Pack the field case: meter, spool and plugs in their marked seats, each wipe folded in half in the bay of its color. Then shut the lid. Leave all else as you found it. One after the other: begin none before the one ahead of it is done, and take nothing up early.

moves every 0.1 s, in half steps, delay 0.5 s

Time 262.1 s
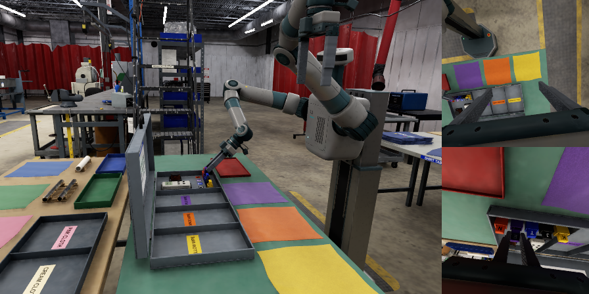C514 R486620604431571487518500402024e518526689 L564507456499600501519501402128e565476541

hold
hold
hold
R500502504500500500514
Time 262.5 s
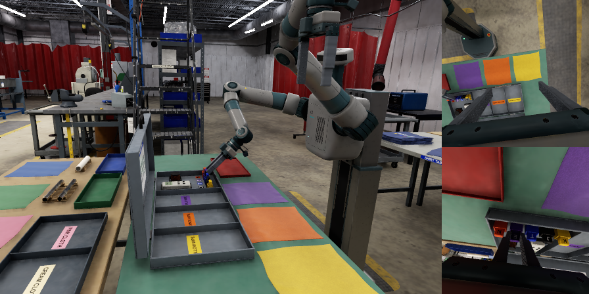C514 R486623604430571487519500402024e518528689 L564507456499600501519501402128e565476541

R500502504500500500507
hold
R500500504
hold
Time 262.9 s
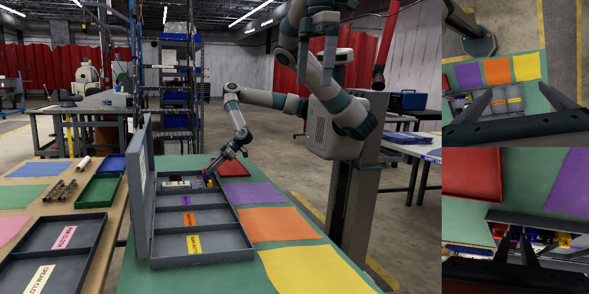C514 R486624604430571487518500402024e517529689 L564507456499600501519501402128e565476541

hold
hold
R503480503
R507458505500500500504
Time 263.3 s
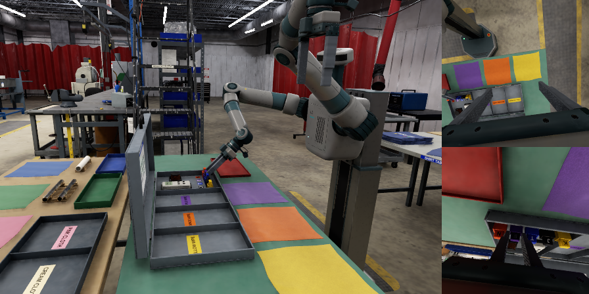C514 R486624604430571487518500402031e517529689 L564507456499600501519501402128e565476541

R514442507500500494500
R524442511503500486500
R531454514505500476500
R539468517507498469500
R542476518507498464500
